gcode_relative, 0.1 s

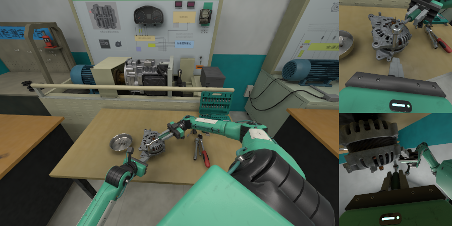R 530 -370 151, 11 99 -6, -99 11 1, 21. L 506 -232 98, 32 -76 -57, -92 -39 0, 0. Camera 119 -61 735, 59 -52 -62, -67 -75 0

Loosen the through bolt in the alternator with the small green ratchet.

T1 G91 G1 X-6.3 Y1.5 Z-0.1 A-0.1 B-0.3 C-4.4 S0.0
T2 G91 G1 X-0.1 Y-0.3 Z0.0
